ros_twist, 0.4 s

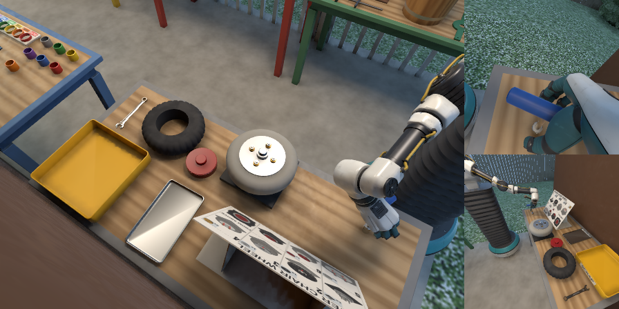R 503 -330 86, -26 16 -95, 46 89 2, 57, tips 15 8 125, 21 75 126, 4 85 125, -13 76 122, -28 76 110. Base. Camera 917 -585 887, -46 -23 -86, -42 91 -1

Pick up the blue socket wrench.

twist: {linear: {x: 0.000, y: 0.000, z: 0.000}, angular: {x: 0.00, y: 0.00, z: 0.00}}
gripper: {position: 0.077}
thumb: {thumb_x: -0.002, thumb_y: -0.029, thumb_z: -0.004}
index: {index_x: 0.000, index_y: -0.041, index_z: -0.014}
middle: {middle_x: 0.000, middle_y: 0.033, middle_z: -0.001}
ring: {ring_x: 0.004, ring_y: -0.039, ring_z: -0.015}
little: {little_x: 0.005, little_y: -0.034, little_z: -0.007}
cmd_vel: {linear: {x: 0.000, y: 0.000}, angular: {z: 0.000}}
